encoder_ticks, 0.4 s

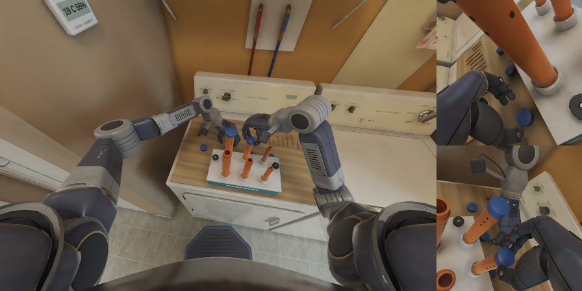R joints 41 43 -51 119 46 -100 5, 437 -126 1129, 1 0 -100, 82 58 1, 23, tips 15 28 124, 24 67 126, 6 65 124, -11 43 55, -22 42 51. L joints 10 71 -88 52 109 -62 -69, 528 -47 980, 0 0 -100, 17 99 0, 42, tips 15 -18 124, 24 -75 125, 6 -75 125, -10 -40 66, -21 -39 59. Torso joints 714. Base. Head 0 55. Camera 105 -1 1564, 57 0 -82, 0 -100 0
2509,2539,1473,3404,2572,909,2110,23,15,28,124,24,67,126,6,65,124,-11,43,55,-22,42,51,2163,2855,1044,2640,3283,1344,1267,42,15,-18,124,24,-75,125,6,-75,125,-10,-40,66,-21,-39,59,714,0,0,2048,2048,2673

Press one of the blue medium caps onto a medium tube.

2505,2545,1476,3403,2576,902,2114,26,15,26,124,24,69,126,6,67,124,-11,43,55,-22,42,51,2159,2842,1045,2628,3278,1350,1255,42,15,-18,124,24,-75,125,6,-75,125,-10,-40,65,-22,-39,59,713,0,0,2048,2047,2673
